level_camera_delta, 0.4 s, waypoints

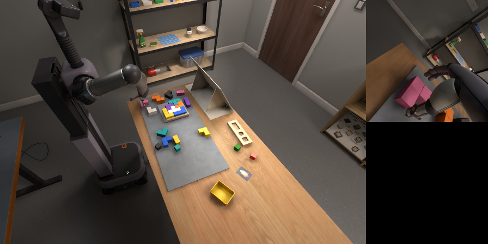R -305 941 1009, 0 100 0, -34 0 94, 69, tips 13 -2 104, 20 80 106, 5 80 105, -8 34 55. Base. Camera 1820, -1 76 65, 100 1 0

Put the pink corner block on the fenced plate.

R499523500500500500499t500500500i500500500m500500500r500500500 B500500500
